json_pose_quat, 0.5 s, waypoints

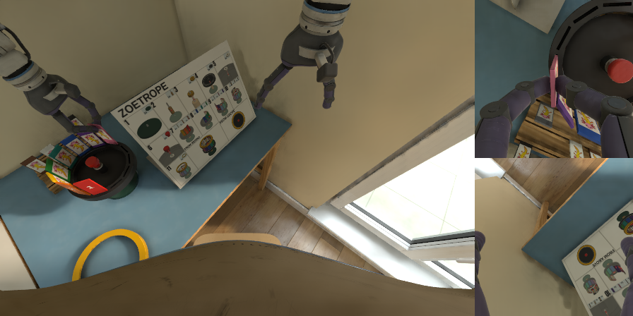R 391 -118 1043, 0 0 -100, 0 100 0, 126, tips 0 -74 146, 0 74 147. L 423 391 930, 2 -18 -98, -99 15 -5, 0, tips 0 7 145, 0 -8 146. Base. Camera 91 2 1327, 50 0 -86, 0 -100 0
{"right": {"position": [0.391, -0.118, 1.043], "rotation": [0.001, 0.000, -1.000, 0.002], "gripper": 0.126, "thumb": [0.000, -0.074, 0.146], "index": [0.000, 0.074, 0.147]}, "left": {"position": [0.423, 0.391, 0.930], "rotation": [0.049, 0.647, -0.757, 0.076], "gripper": 0.000, "thumb": [0.000, 0.007, 0.145], "index": [0.000, -0.008, 0.146]}, "base": [0.000, 0.000, 0.000]}

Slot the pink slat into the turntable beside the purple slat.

{"right": {"position": [0.392, -0.118, 1.043]}, "left": {"position": [0.423, 0.390, 0.918], "rotation": [0.050, 0.647, -0.757, 0.075], "thumb": [0.000, -0.004, 0.140], "index": [0.000, 0.010, 0.138]}}
